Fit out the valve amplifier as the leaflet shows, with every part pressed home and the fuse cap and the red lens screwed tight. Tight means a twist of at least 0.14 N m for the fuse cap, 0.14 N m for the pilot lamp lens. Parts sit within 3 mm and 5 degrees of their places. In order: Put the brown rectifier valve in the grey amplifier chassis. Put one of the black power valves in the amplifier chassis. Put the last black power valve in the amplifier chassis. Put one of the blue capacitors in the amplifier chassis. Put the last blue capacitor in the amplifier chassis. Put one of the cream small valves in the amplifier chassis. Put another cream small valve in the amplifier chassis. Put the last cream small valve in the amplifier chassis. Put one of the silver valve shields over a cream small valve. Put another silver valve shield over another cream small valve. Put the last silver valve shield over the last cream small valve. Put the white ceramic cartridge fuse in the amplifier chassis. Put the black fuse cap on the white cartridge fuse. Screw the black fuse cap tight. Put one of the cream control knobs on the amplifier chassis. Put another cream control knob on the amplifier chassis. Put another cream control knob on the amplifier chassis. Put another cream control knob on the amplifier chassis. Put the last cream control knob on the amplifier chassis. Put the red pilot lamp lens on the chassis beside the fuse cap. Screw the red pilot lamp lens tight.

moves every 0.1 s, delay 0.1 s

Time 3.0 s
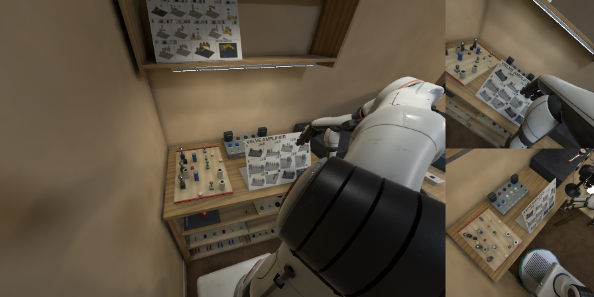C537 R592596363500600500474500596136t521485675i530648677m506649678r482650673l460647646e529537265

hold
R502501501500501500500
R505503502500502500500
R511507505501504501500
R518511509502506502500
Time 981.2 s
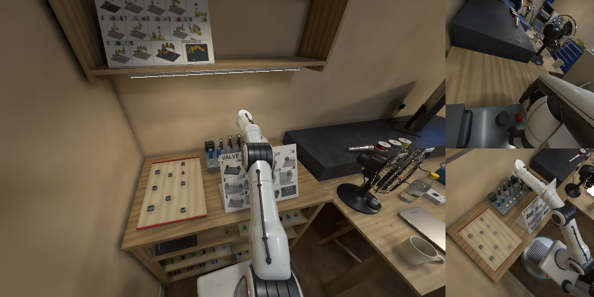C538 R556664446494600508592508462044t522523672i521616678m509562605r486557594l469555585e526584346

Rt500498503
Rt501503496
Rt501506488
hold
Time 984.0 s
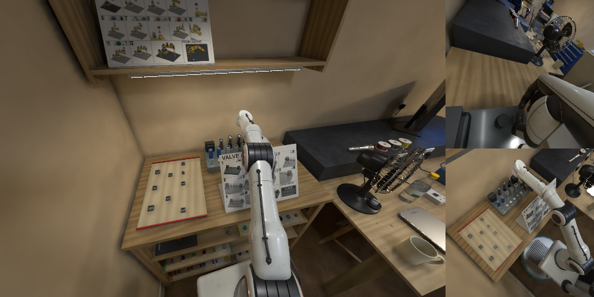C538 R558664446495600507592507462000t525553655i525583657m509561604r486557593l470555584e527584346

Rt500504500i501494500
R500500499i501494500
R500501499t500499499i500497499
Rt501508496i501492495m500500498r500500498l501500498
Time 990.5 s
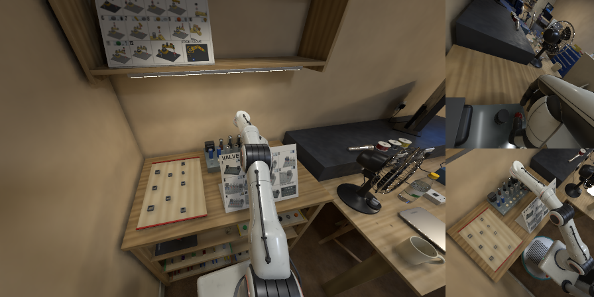C538 R556664445498600503593503465018t524539655i524595657m509562605r486557594l470555584e525586347

R496501498498498499500
R498501498
R499503498
R500503499
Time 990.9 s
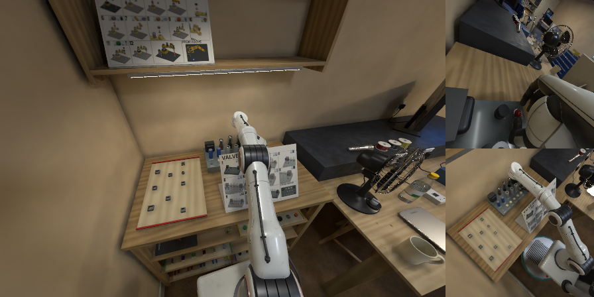C538 R554665445499600500594500467018t524539655i524595657m509562605r486557594l470555584e524588347

R500502499
R500502499
hold
R500501499
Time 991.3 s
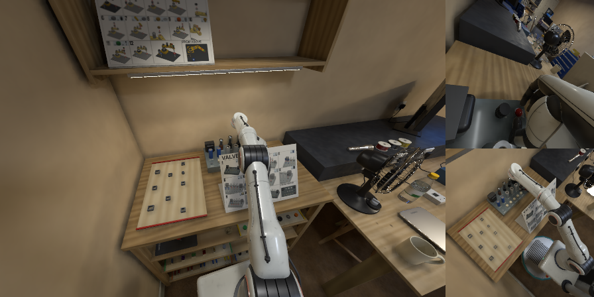C538 R554667444499600500594501467018t524539655i524595657m509562605r486557594l470555584e524588347

R501501499
R501501499
R500500499
hold
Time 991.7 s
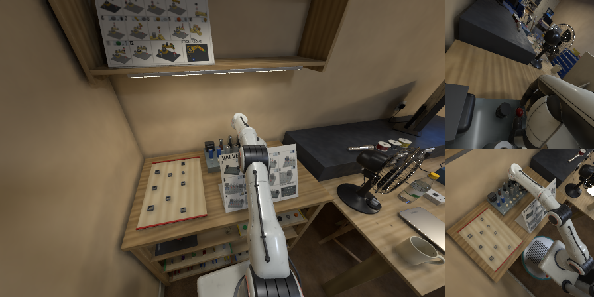C538 R554668444499600500594501467018t524539655i524595657m509562605r486557594l470555584e524588348

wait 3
Rt500504500i501495500
hold
Rt500504500i500495500
Ri500495500
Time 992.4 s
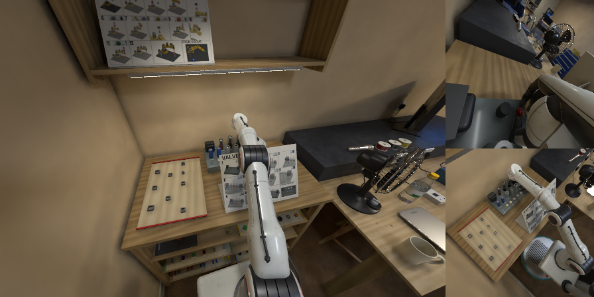C538 R554668444499600500594501467014t524541655i525591657m509562605r486557594l470555584e524588348

Rt500502500i500495500
Rt500502500i501494500
Rt500503500i500499499
Rt501502499i501496498
Rt501509496i502490495m500500496r500501497l500501497
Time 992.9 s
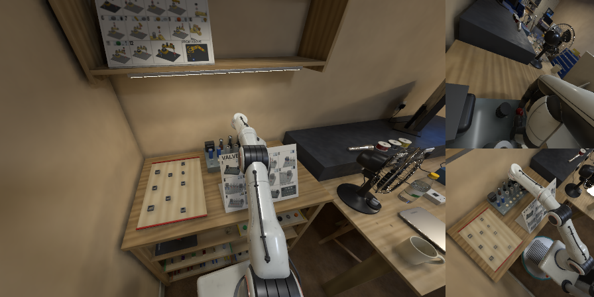C538 R554668444499600500594501467009t524544655i525587657m509562605r486557594l470555584e524588348

Rt502515493i503483492r500500496l501501496
Rt502517492i503483491m500500495r500500496
Rt502518492i503482491m500500495r500500496l501501496
Ri503481491r500500496
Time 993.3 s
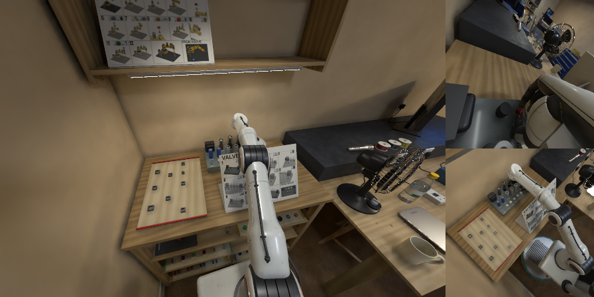C538 R554668444499600500594501467007t524545654i525585657m509562600r486557589l470556580e524588348

Rt502519492i504481490m500500496r500501496l500501497
Rm500500496r500501496l500501497
hold
Rm500500496r499501496l500501497
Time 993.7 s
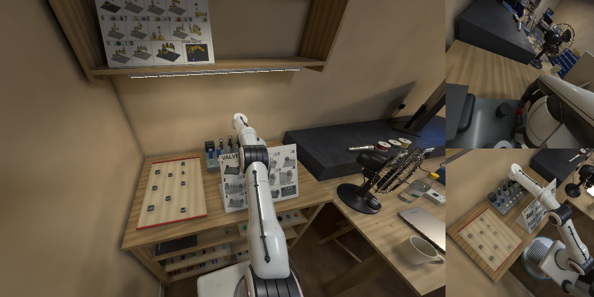C538 R554668444499600500594501467007t524546655i527585657m509562595r486558584l470558576e524588348

Rm500500496r499501496l500501497
hold
Rm500502498r500502498l500501498
R500500499500501499500
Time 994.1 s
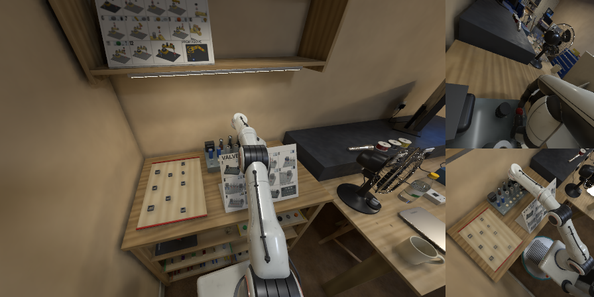C538 R554667444499600500594500467007t524546655i527585657m509562590r486559580l469559573e524588348

R500500499500502499500
R500500499500502500500
R500500499500502501500
R500500499500502500500
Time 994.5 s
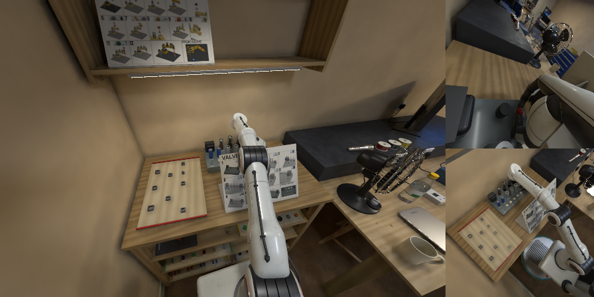C538 R554667444500600500593500464008t524546655i527585657m509564590r486560580l469560572e524589348

R500500499500503500500
R500500499500503500500t504519491m500500499r499501499
hold
hold
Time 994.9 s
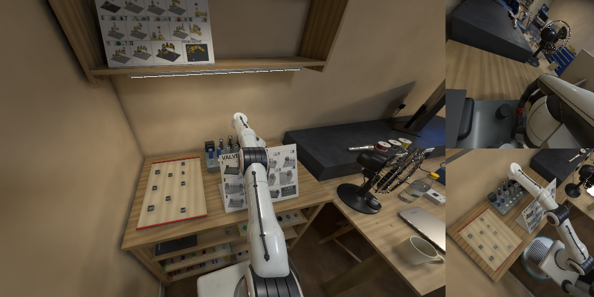C538 R554667444500600500592500461008t523546655i527585657m509564590r486561580l469560572e524592349

hold
hold
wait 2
R500500499500502500500
hold
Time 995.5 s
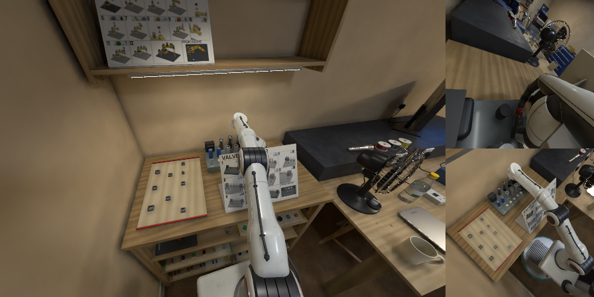C538 R554667444500600500592500461008t524546655i527585657m509564589r485561579l469560572e524592349

R500500499500502500500t505519491
R500500499500503500500
R500500500500503500500
R501500500500503500500
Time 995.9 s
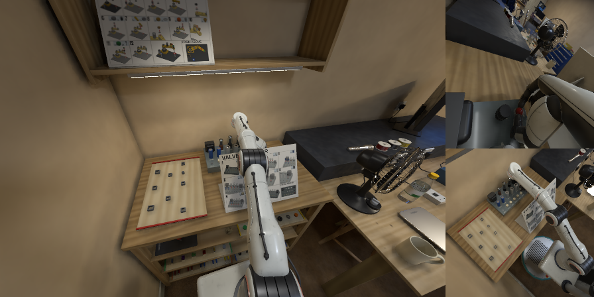C538 R554667444500600500590500457008t525546655i527585657m509564589r485561579l469560572e524594350

R501500500500503500500
R500500500500502500500
R500501500500502500500
R500501500500502500500
